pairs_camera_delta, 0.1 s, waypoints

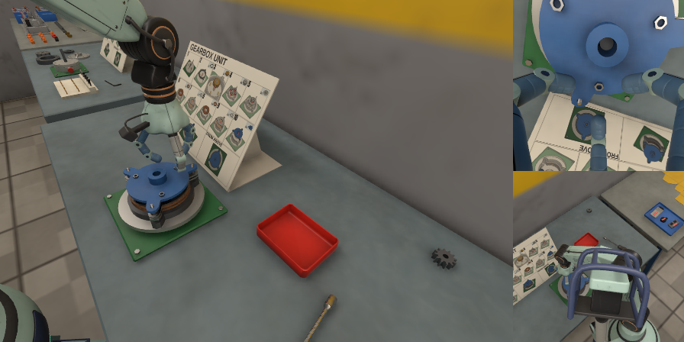R -188 -24 592, -3 78 62, -53 -54 65, 51, tips 0 -34 135, 29 17 135, -29 17 135. Base. Camera 465, 3 -78 -62

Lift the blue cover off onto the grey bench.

position x=-20 y=+9 z=-30 rotation rx=+0.3 ry=-18.0 rz=-14.3 grip=+1 thumb thumb_x=+0 thumb_y=+0 thumb_z=+0 index index_x=+0 index_y=+1 index_z=+1 middle middle_x=+0 middle_y=+1 middle_z=+0 | base forward=+0 left=-1 turn_left=+0.0
